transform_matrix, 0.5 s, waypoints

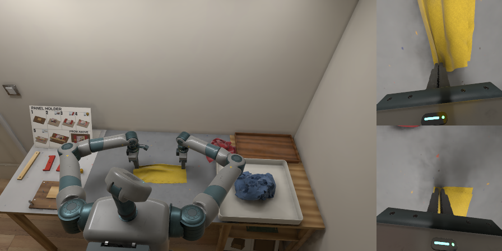R 606 -171 17, -5 0 -100, -100 -2 5, 7. L 588 134 17, -5 0 -100, -100 -5 5, 3. Base. Camera -354 -232 1349, 71 2 -70, 5 -100 2
right matrix: 0.023 -0.999 -0.048 0.606 -1.000 -0.023 0.003 -0.171 -0.004 0.048 -0.999 0.017; gripper: 0.007
left matrix: 0.047 -0.998 -0.049 0.588 -0.999 -0.047 -0.003 0.134 0.001 0.049 -0.999 0.017; gripper: 0.003
base: 0.000 0.000 0.000

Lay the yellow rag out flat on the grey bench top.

right matrix: 0.022 -0.999 -0.048 0.605 -1.000 -0.023 0.002 -0.172 -0.003 0.048 -0.999 0.012
left matrix: 0.048 -0.998 -0.048 0.588 -0.999 -0.048 -0.003 0.134 0.001 0.048 -0.999 0.012; gripper: 0.000
